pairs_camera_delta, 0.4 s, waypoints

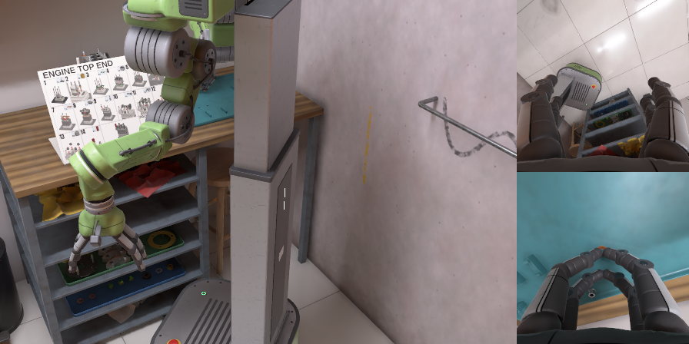R -218 -350 2281, -2 84 54, -98 8 -16, 0, tips 18 -8 146, 18 8 147, -18 6 145, -18 -6 145. L -333 198 1262, -3 84 54, -100 1 -6, 126, tips 18 74 147, 18 -74 147, -18 -74 147, -18 74 147. Base. Camera 1782, 2 -84 -54

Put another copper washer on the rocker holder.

R: position x=-10 y=-5 z=-3 rotation rx=+0.0 ry=-1.4 rz=-0.6 grip=-1 thumb thumb_x=+0 thumb_y=+10 thumb_z=-4 index index_x=+0 index_y=-15 index_z=-7 middle middle_x=+0 middle_y=-11 middle_z=-5 ring ring_x=+0 ring_y=+11 ring_z=-5 | L: position x=+0 y=+0 z=+0 | base forward=+0 left=+0 turn_left=+0.0
